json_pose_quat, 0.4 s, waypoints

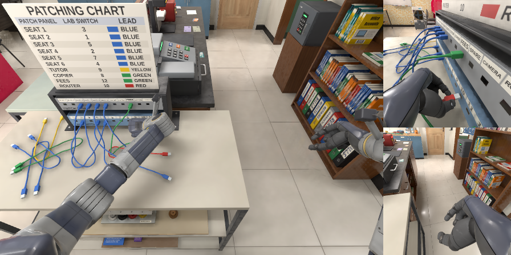R 458 -372 1058, 28 45 -85, 85 -53 0, 15, tips 15 25 124, 15 68 125, 6 43 74, -10 40 66, -22 39 59. L 683 218 899, 64 4 -77, 2 -100 -3, 1, tips 17 -36 125, 16 -59 125, 6 -45 62, -10 -43 56, -22 -42 51. Base. Head 0 47. Camera 113 -1 1494, 68 0 -73, 0 -100 0
{"right": {"position": [0.458, -0.372, 1.058], "rotation": [0.134, -0.841, -0.464, -0.243], "gripper": 0.015, "thumb": [0.015, 0.025, 0.124], "index": [0.015, 0.068, 0.125], "middle": [0.006, 0.043, 0.074], "ring": [-0.010, 0.040, 0.066], "little": [-0.022, 0.039, 0.059]}, "left": {"position": [0.683, 0.218, 0.899], "rotation": [0.019, -0.940, -0.005, -0.340], "gripper": 0.001, "thumb": [0.017, -0.036, 0.125], "index": [0.016, -0.059, 0.125], "middle": [0.006, -0.045, 0.062], "ring": [-0.010, -0.043, 0.056], "little": [-0.022, -0.042, 0.051]}, "base": [0.000, 0.000, 0.000], "head": [-0.001, 0.820]}

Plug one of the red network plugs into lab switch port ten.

{"right": {"position": [0.458, -0.371, 1.058], "thumb": [0.016, 0.025, 0.124], "index": [0.015, 0.067, 0.125], "little": [-0.021, 0.039, 0.059]}, "left": {"position": [0.684, 0.218, 0.897], "rotation": [0.019, -0.946, -0.004, -0.323], "gripper": 0.000, "thumb": [0.018, -0.050, 0.119], "index": [0.018, -0.046, 0.120], "little": [-0.021, -0.042, 0.051]}, "base": [0.000, 0.000, -0.001], "head": [-0.004, 0.819]}
